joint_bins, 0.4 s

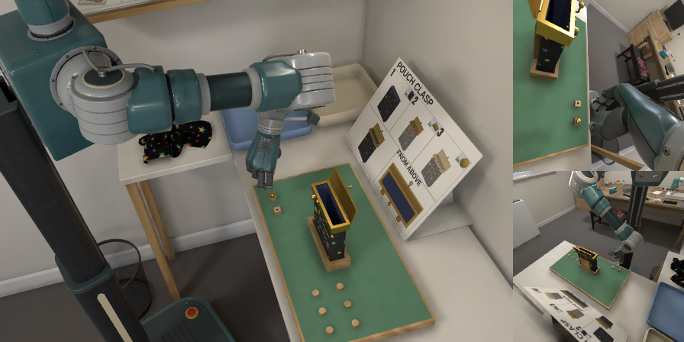R joints 81 18 -127 86 -75 73 24, 404 -72 128, 3 15 -99, -79 -60 -12, 26, tips 15 26 125, 24 67 125, 6 67 125, -10 40 66, -22 39 60. Torso joints 906. Base. Camera -58 -823 1066, 34 61 -72, 82 -57 -9

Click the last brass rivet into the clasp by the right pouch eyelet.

99 103 139 86 101 161 115 69 128 128 128 128 128 128 128 128 128 128 128 128 128 128 128 128 128 128 128
